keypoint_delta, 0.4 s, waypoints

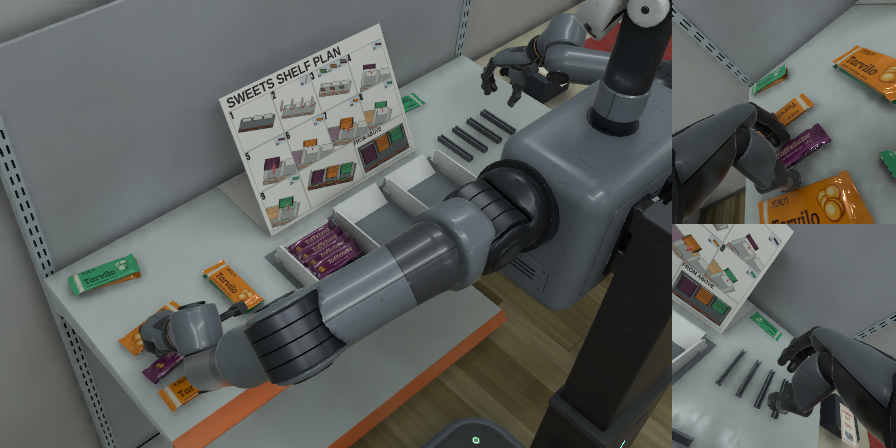R 395 1040 1382, 0 100 0, -66 0 75, 42, tips 17 17 124, 26 76 125, 6 76 125, -13 40 67. L -245 1178 788, 0 100 0, 75 0 -67, 47, tips 17 -15 124, 26 -78 125, 6 -78 124, -13 -40 67. Base. Camera 1194, 2 73 69, 100 -3 0

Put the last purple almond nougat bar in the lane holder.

R500500500502499497496499504t500500500i501500500m500500500r500500499 L501500501491501505503500495t500496500i500504500m500503500r500500500 B500500500
